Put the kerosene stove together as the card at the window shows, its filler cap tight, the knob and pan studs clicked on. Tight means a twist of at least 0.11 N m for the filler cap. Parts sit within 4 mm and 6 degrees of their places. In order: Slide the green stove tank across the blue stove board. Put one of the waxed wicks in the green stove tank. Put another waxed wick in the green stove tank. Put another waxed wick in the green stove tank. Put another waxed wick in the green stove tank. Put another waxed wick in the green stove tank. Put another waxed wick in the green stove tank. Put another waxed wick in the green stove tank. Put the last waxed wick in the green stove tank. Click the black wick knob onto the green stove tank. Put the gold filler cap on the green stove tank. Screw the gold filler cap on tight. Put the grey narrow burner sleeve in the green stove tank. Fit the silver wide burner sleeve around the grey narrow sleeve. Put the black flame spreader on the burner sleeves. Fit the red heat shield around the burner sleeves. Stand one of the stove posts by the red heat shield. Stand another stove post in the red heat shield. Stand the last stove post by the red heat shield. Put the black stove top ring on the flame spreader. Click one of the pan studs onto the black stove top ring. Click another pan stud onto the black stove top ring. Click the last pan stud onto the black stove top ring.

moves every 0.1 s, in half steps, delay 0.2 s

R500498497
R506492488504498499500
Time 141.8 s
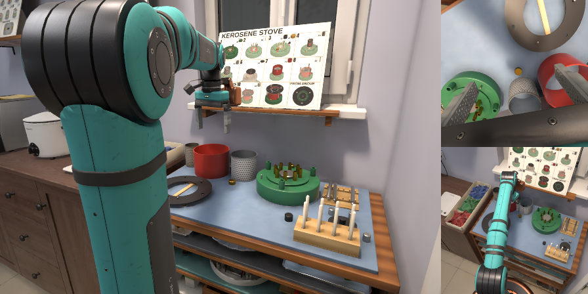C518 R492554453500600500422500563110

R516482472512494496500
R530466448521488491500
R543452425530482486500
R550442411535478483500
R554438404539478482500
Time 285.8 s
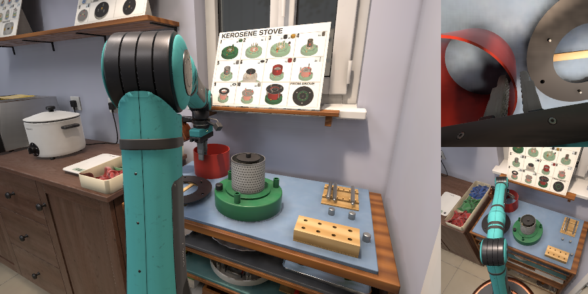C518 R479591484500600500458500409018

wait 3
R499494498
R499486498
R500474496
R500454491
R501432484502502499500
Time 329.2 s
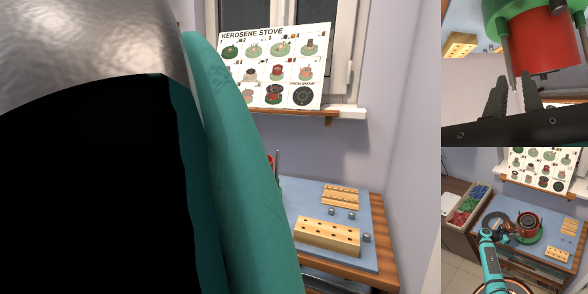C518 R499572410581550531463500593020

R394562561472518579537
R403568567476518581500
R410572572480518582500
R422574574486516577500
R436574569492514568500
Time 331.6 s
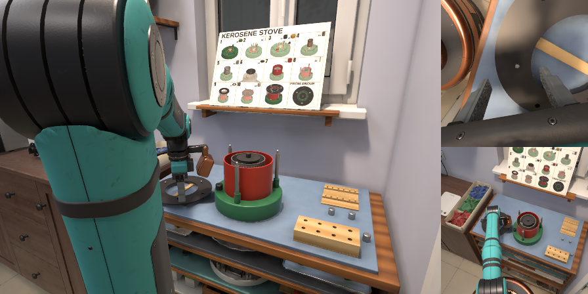C518 R464605434500600500484500599070

R500514498502500500471
hold
hold
R500498498500502500500
hold
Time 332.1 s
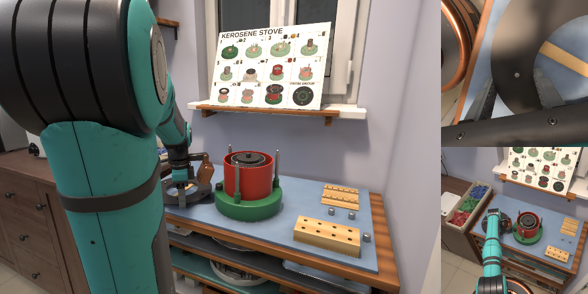C518 R464611434500600500484500599052

hold
R500496498
R500486498500500500500
R500470498
R500446498500496500500
R502422498502490500500
R509396495502480500500
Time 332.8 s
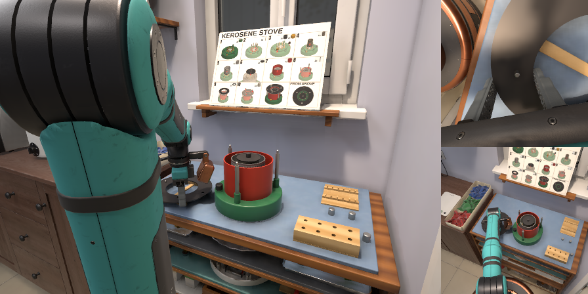C518 R464609434500600499485501599053

R515378495502474500500
R529372490502468500500
R543376487502464501500
R563386480502462501500
R580400475502462501500
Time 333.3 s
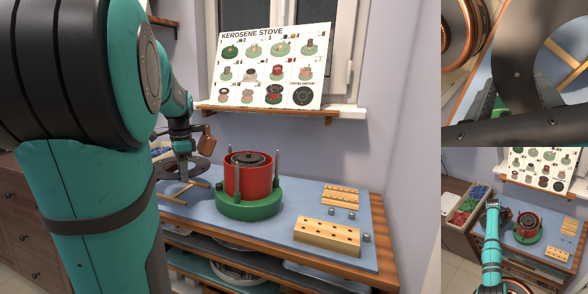C518 R468585433500600499467501594053

R596418469503462499500
R608432467501464498500
R615442466501466498500
R619452467501470498500
R623460467501478498500
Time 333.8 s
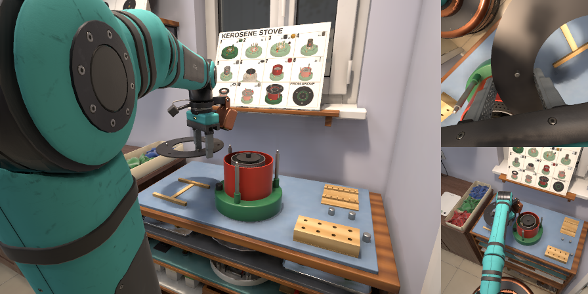C518 R487565428500600500440500580053

R624468467501488498500
R625480469
R625492471
R620512475500500500500
R609526478
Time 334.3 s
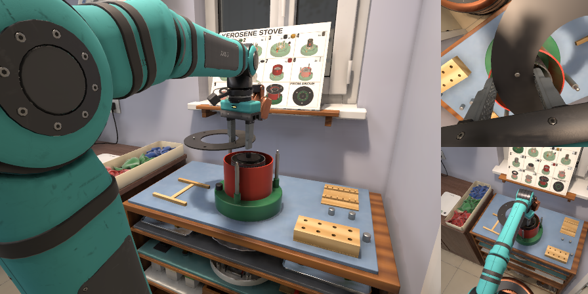C518 R515558421500600500430500572053

R578538484
R547538490
R520528494
hold
hold
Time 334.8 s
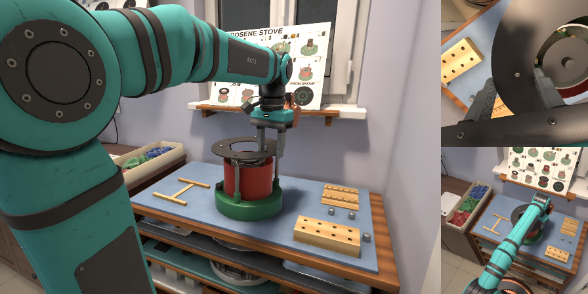C518 R534564417500600499430501571053

hold
R499500501503498503500
R500502503503498506500
R501504501503498506500
R500508500
R499516499
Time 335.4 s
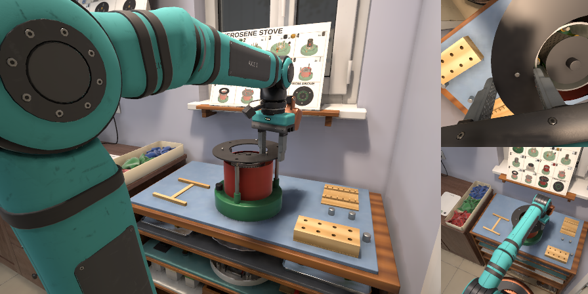C518 R534566417500600500429500571052

R499522499
R499518499
hold
hold
hold
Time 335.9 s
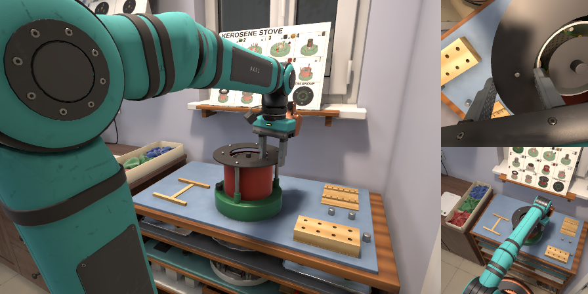C518 R535570417498600500429499571053

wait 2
R499500499500500500514
R499500499500500500511
hold
R499496499
R499484499
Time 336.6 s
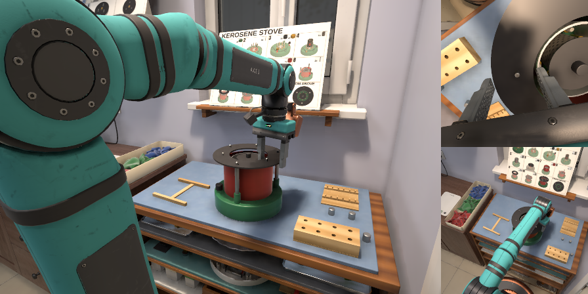C518 R534571417498600500429499571064

R503470497
R514456486
R531452472
R558464451501508493500
R578484434503516486500
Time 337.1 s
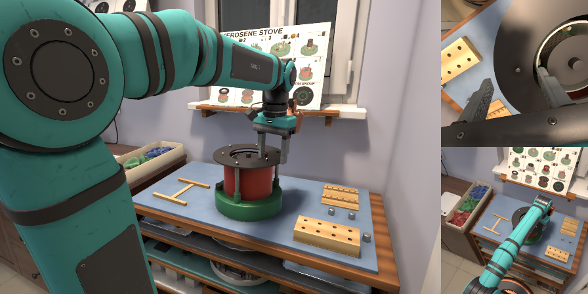C518 R535567417498600500429499571064

R590516426504532473500
R592542424506542462472
R590562429510550451500
R587572434514550446500
R581578439518548446500
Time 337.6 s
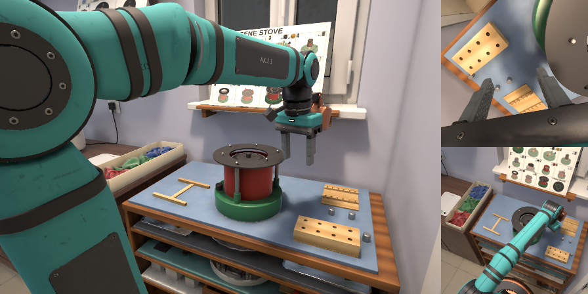C518 R552566404511599502442505581051

R578582440521542448500
R575586445522534453500
R572586448523526459500
R566586456522518466500
R560582463519512475500
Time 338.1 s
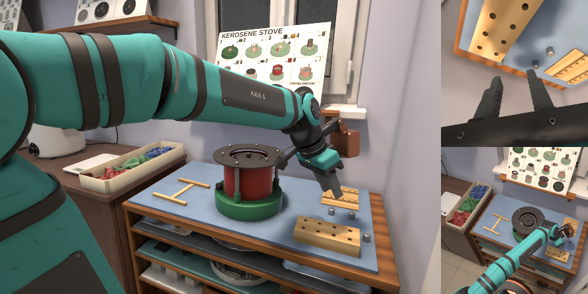C518 R571583390549587504477509597036

R551568476513506484500
R538552485
R521530493
R508512497
hold
